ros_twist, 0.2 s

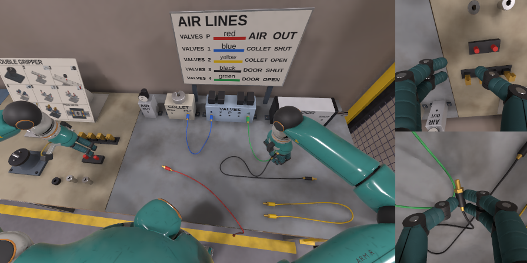R 425 -363 70, 1 -10 -99, -79 -61 6, 7, tips 0 -13 145, 12 11 147, -12 11 147. L 348 320 161, 10 -1 -100, 16 99 0, 40, tips 0 29 145, 12 -28 147, -12 -28 146. Base. Camera 106 -171 732, 51 14 -85, 13 -99 -8

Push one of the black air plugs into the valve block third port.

right_twist: {linear: {x: 0.033, y: 0.112, z: 0.005}, angular: {x: -0.01, y: 0.02, z: 0.58}}
right_gripper: {position: 0.000}
right_thumb: {thumb_x: 0.000, thumb_y: 0.000, thumb_z: 0.000}
right_index: {index_x: 0.000, index_y: 0.000, index_z: 0.000}
right_middle: {middle_x: 0.000, middle_y: 0.000, middle_z: 0.000}
left_twist: {linear: {x: 0.000, y: 0.000, z: 0.000}, angular: {x: 0.00, y: 0.00, z: 0.00}}
left_gripper: {position: 0.040}
left_thumb: {thumb_x: 0.000, thumb_y: 0.000, thumb_z: 0.000}
left_index: {index_x: 0.000, index_y: 0.000, index_z: 0.000}
left_middle: {middle_x: 0.000, middle_y: 0.000, middle_z: 0.000}
cmd_vel: {linear: {x: 0.000, y: 0.000}, angular: {z: 0.00}}
